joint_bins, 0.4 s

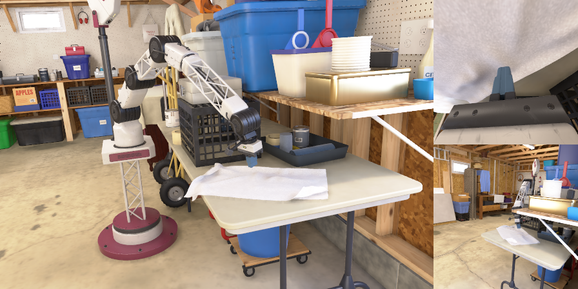R joints 67 50 7 66 13 59 -97, 492 -1010 803, 16 9 -98, -40 92 2, 0. Camera -3 -2274 1270, 25 93 -27, 96 -28 -6

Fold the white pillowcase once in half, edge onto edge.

133 131 128 119 126 108 80 0
